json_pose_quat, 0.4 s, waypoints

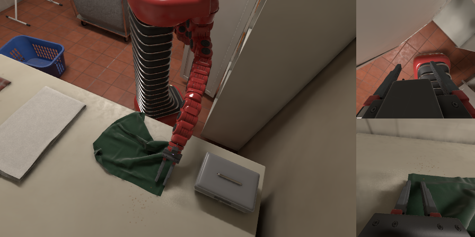R -351 -859 919, -62 -61 -49, -70 72 0, 26. L 407 169 697, 0 0 -100, 0 -100 0, 80. Camera -451 -1032 1750, 29 45 -84, 92 -38 12
{"right": {"position": [-0.351, -0.859, 0.919], "rotation": [0.466, 0.326, -0.800, 0.189], "gripper": 0.026}, "left": {"position": [0.407, 0.169, 0.697], "rotation": [0.001, -1.000, 0.000, 0.001], "gripper": 0.080}}

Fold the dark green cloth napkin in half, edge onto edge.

{"right": {"position": [-0.351, -0.859, 0.912], "rotation": [0.468, 0.325, -0.800, 0.190]}}
